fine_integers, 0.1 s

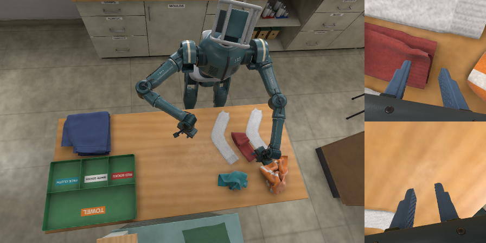R 448 -247 161, 0 0 -100, -70 -72 0, 30. L 605 220 36, -12 -6 -99, 90 42 -14, 44. Base. Camera 833 -404 1323, -37 12 -92, 11 99 8
44778,-24690,16097,29102,-11786,67,3008,60459,21991,3618,-16392,-25883,1835,4375,0,0,0

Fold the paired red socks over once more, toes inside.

44770,-24697,16122,29106,-11787,64,3008,60537,21969,3314,-16408,-25894,1790,4375,-2,4,-4
